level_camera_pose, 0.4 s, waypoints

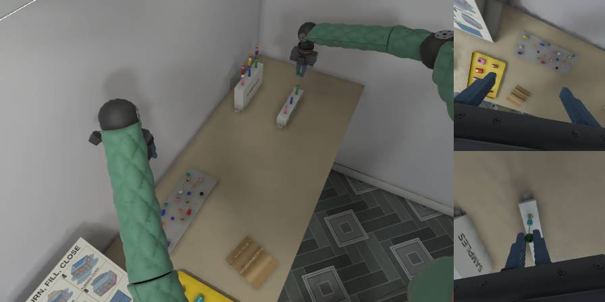R 324 950 1171, 0 100 0, 88 0 -47, 14. L -246 702 465, 0 100 0, 33 0 94, 110. Base. Camera 1123, -2 80 60, 100 2 0
R581738543500600500588500453014 L438675366500600500533500594110 B500500500

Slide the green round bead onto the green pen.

R581743543500600500588500453012
